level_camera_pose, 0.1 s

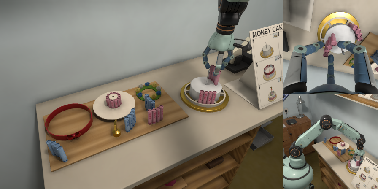R 281 426 679, 0 100 1, -96 0 -28, 44, tips 0 -30 146, 26 15 147, -26 15 147. Base. Camera 552, -2 63 78, 100 3 0
R570607420500600501404500472044t500500500i500500500m500500500 B500500500

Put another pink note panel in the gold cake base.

R570606420500600501404500472036t500506500i495497500m506496500
